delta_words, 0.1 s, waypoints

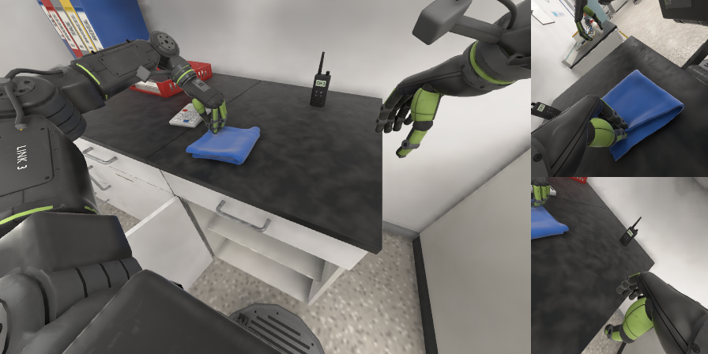R 235 180 282, -1 100 1, 5 -1 100, 62, tips 15 8 124, 21 85 126, 4 85 125, -13 86 122, -27 88 109. L -159 284 495, 5 100 -2, -94 6 33, 0, tips 14 -40 125, 22 -52 126, 4 -51 126, -13 -48 121, -28 -49 109. Camera 1195, 0 71 70, 100 0 0

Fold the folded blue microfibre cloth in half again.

R right 0t500500500i500500500m500500500r500500500l500500500 L left 2 up 9 away 1 tipaway 0t503474489i498515494m501508496r500500500l501499500
